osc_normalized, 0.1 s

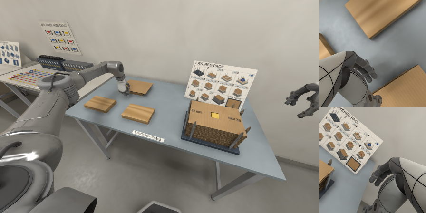R 581 -433 264, 8 1 -100, 99 -8 8, 56, tips 13 15 134, 26 87 135, 7 87 135, -11 43 71. L 804 462 79, 77 -5 -63, 63 -4 78, 38, tips 14 -23 134, 25 -78 135, 7 -78 135, -11 -43 71. Base. Head 14 41. Camera 137 21 554, 72 19 -66, 25 -97 0

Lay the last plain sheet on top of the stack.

[0.000, 0.000, 0.000, 0.000, 0.000, 0.000, -0.08, 0.000, 0.000, 0.000, 0.000, 0.000, 0.000, 0.000, 0.000, 0.000, 0.000, 0.000, 0.000, -0.002, -0.002, -0.001, 0.000, 0.000, 0.000, 0.26, 0.000, 0.000, 0.000, 0.000, 0.000, 0.000, 0.000, 0.000, 0.000, 0.000, 0.000, 0.000, 0.000, 0.000, 0.000, 0.000, 0.000]
